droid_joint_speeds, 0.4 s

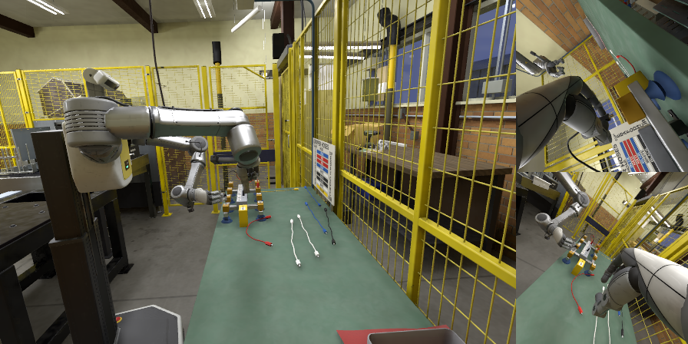R joints 51 98 -53 95 152 -61 -73, 550 -451 1127, 11 28 -96, 34 89 30, 12, tips 16 31 122, 18 71 124, 7 47 80, -11 43 72. L joints 76 22 -127 108 -41 -90 49, 547 -68 978, 100 5 -3, -5 100 -8, 4, tips 17 -31 122, 20 -54 123, 7 -48 68, -11 -47 60. Torso joints 793. Base. Camera 330 -1264 1369, 30 93 -22, 95 -31 -4

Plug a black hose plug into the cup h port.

[0.00, 0.00, 0.00, 0.00, 0.00, 0.00, 0.00, 0.88, 0.000, 0.000, 0.000, 0.000, 0.000, 0.000, 0.000, 0.000, 0.000, 0.000, 0.000, 0.000, -0.06, -0.05, -0.01, -0.10, -0.03, 0.01, 0.11, 1.00, 0.000, 0.000, 0.000, 0.000, 0.000, 0.000, 0.000, 0.000, 0.000, 0.000, 0.000, 0.000, 0.001, 0.000, 0.000, 0.000]
